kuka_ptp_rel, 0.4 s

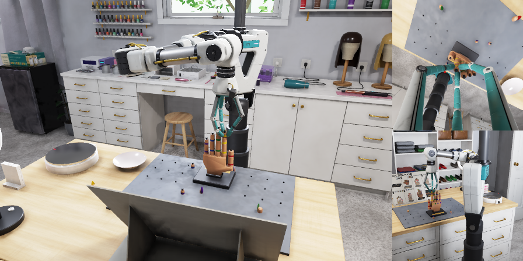R joints 78 75 -69 114 -88 100 -7, 400 -327 205, -2 1 -100, -70 -71 0, 11, tips 0 -14 199, 9 4 199, -10 5 199. Torso joints 445. Base. Camera 1187 -799 611, -83 39 -40, 42 91 -1

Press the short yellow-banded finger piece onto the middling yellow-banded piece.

PTP_REL {A1 -0.39, A2 0.03, A3 -0.17, A4 0.03, A5 -0.30, A6 -0.46, A7 -0.05}
GRIP(8.3)
SET_thumb({thumb_x -1.0, thumb_y 8.8, thumb_z -3.9})
SET_index({index_x -10.6, index_y -6.3, index_z -5.9})
SET_middle({middle_x 9.4, middle_y -7.1, middle_z -5.4})
